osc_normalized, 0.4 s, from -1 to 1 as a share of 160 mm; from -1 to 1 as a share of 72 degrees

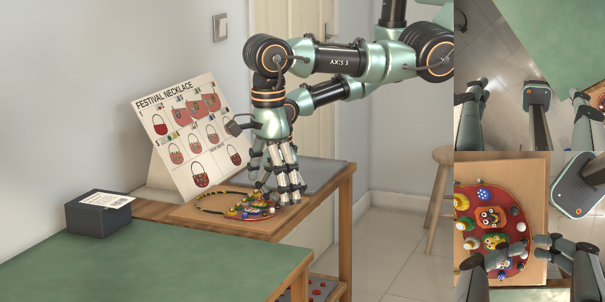R 389 -257 33, 1 0 -100, -62 78 -1, 12, tips 0 -15 129, 12 14 130, -12 14 131. L 614 135 243, 0 0 -100, 0 -100 0, 126, tips 0 75 145, 12 -74 147, -12 -74 147. Base. Camera 1195 1283 699, -38 -88 -29, -91 41 -4

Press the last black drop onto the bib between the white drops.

[-0.014, 0.008, -0.037, 0.010, 0.012, 0.000, 0.81, 0.000, 0.000, 0.000, 0.000, 0.000, 0.000, 0.000, 0.000, 0.000, 0.000, 0.000, 0.000, 0.000, 0.000, 0.000, -1.00, 0.000, 0.000, 0.000, 0.000, 0.000, 0.000, 0.000, 0.000, 0.000, 0.000, 0.000, 0.000]
